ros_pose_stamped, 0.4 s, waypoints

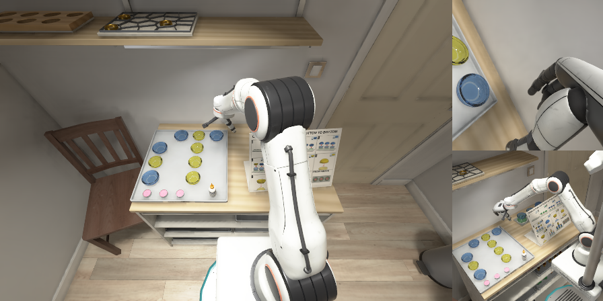R 779 138 157, 22 -35 -91, 93 35 9, 69, tips 21 4 177, 21 127 178, 9 62 105, -14 57 94, -30 56 84. Base. Head 0 50. Camera 19 157 828, 64 0 -77, 0 -100 0
pose: {position: {x: 0.7788, y: 0.1381, z: 0.1567}, orientation: {x: 0.565, y: 0.798, z: -0.079, w: 0.194}}
gripper: {position: 0.0691}
thumb: {thumb_x: 0.0213, thumb_y: 0.0041, thumb_z: 0.1768}
index: {index_x: 0.0213, index_y: 0.1273, index_z: 0.1780}
middle: {middle_x: 0.0087, middle_y: 0.0618, middle_z: 0.1054}
ring: {ring_x: -0.0139, ring_y: 0.0573, ring_z: 0.0940}
little: {little_x: -0.0304, little_y: 0.0559, little_z: 0.0843}
base: {forward: 0.0000, left: 0.0000, turn_left: 0.000}
head: {pan: -0.001, tilt: 0.881}

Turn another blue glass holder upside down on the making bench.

pose: {position: {x: 0.8070, y: 0.2982, z: 0.1304}, orientation: {x: 0.408, y: 0.867, z: -0.079, w: 0.274}}
gripper: {position: 0.0660}
thumb: {thumb_x: 0.0213, thumb_y: 0.0065, thumb_z: 0.1769}
index: {index_x: 0.0213, index_y: 0.1262, index_z: 0.1778}
middle: {middle_x: 0.0087, middle_y: 0.0618, middle_z: 0.1053}
ring: {ring_x: -0.0138, ring_y: 0.0572, ring_z: 0.0939}
little: {little_x: -0.0304, little_y: 0.0561, little_z: 0.0837}
base: {forward: 0.0001, left: 0.0000, turn_left: 0.000}
